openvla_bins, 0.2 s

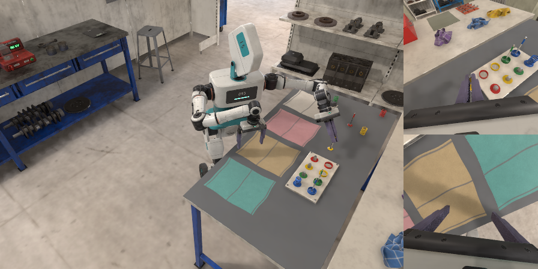R 279 54 1608, 2 74 67, -97 19 -18, 128. L 733 30 1534, 30 96 0, -92 28 -28, 6. Base. Camera 2052, -2 -74 -67

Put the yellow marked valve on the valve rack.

128 128 128 128 128 128 255 112 148 106 127 133 132 6 128 128 128
